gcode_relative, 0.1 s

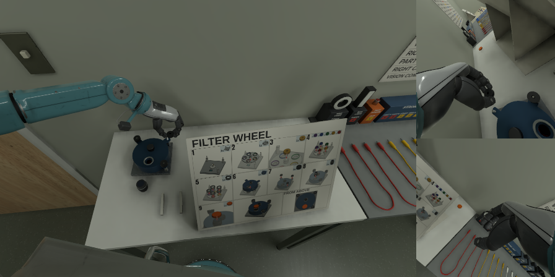R 468 -438 343, 0 0 -100, 92 39 0, 34, tips 15 22 125, 24 72 125, 6 71 125. L 500 213 124, -1 0 -100, -46 89 1, 17, tips 15 -29 124, 24 -61 125, 6 -61 125. Base. Head 10 52. Camera 121 13 621, 60 11 -79, 18 -98 0

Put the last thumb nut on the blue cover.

T2 G91 G1 X8.6 Y3.5 Z-0.7 A0.1 B-0.4 C7.4 S1.9
T2 M100 (thumb) 1.0 -2.0 0.0
T2 M100 (index) -0.9 1.1 -0.6
